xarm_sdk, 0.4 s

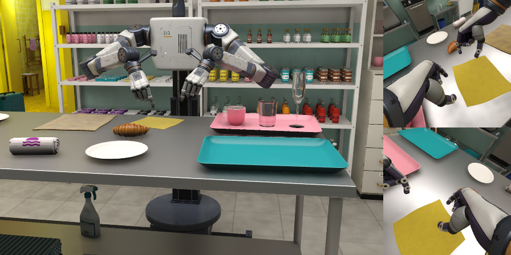R 572 -17 1004, -25 29 -92, 93 34 -15, 36, tips 15 12 124, 15 82 125, 6 43 74, -10 40 66, -21 39 59. L 503 116 1015, -8 -36 -93, -98 22 0, 35, tips 15 -12 124, 15 -81 125, 6 -43 75, -10 -40 66, -21 -39 59. Base. Camera 2134 417 1288, -96 -16 -24, -17 99 -1
right.set_servo_cartesian([572.4, -17.4, 1004.5, -171.0, -20.6, 107.1])
right.set_gripper_position(318)
right.move_thumb(15.2, 11.7, 124.1)
right.move_index(15.3, 81.9, 125.3)
right.move_middle(6.4, 43.5, 73.9)
right.move_ring(-9.6, 40.2, 65.7)
right.move_little(-21.5, 38.8, 59.2)
left.set_servo_cartesian([502.9, 115.7, 1015.0, 179.8, -21.7, -102.4])
left.set_gripper_position(314)
left.move_thumb(14.7, -11.8, 124.1)
left.move_index(15.2, -81.3, 125.1)
left.move_middle(5.7, -43.2, 74.5)
left.move_ring(-9.8, -40.5, 65.8)
left.move_little(-21.3, -39.3, 59.3)
base.move(0.0, 0.0, 0.0)

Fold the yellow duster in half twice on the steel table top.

right.set_servo_cartesian([528.1, -56.2, 996.3, -176.7, -19.6, 93.8])
right.move_thumb(15.3, 11.6, 124.1)
right.move_index(15.3, 82.1, 125.3)
right.move_middle(6.3, 43.0, 73.7)
right.move_ring(-9.6, 40.2, 65.9)
right.move_little(-21.0, 39.6, 58.7)
left.set_servo_cartesian([510.6, 81.4, 997.8, 179.8, -20.7, -103.4])
left.set_gripper_position(317)
left.move_thumb(14.8, -11.5, 124.0)
left.move_index(15.2, -81.5, 125.1)
left.move_middle(5.7, -43.2, 74.6)
left.move_ring(-9.8, -40.5, 65.9)
left.move_little(-21.0, -39.3, 59.4)
base.move(0.0, -0.2, 0.0)
